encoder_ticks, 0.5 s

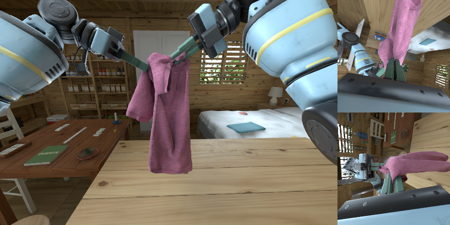R joints 141 4 -34 38 -89 97 33, 606 -22 1361, 19 80 -57, 34 -60 -72, 6. L joints 137 20 -52 53 116 -85 -31, 608 72 1337, 17 -86 -48, 98 20 -1, 4. Torso joints 378. Base. Head 0 18. Camera 218 0 1324, 95 0 -31, 0 -100 0
3647,2098,1664,2485,1032,3146,2423,6,3607,2280,1452,2646,3365,1085,1696,4,378,0,0,2048,2048,2252

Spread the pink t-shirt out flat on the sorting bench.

3623,2119,1669,2555,1039,3150,2382,6,3657,2281,1430,2653,3341,1042,1751,5,378,0,0,2048,2048,2253
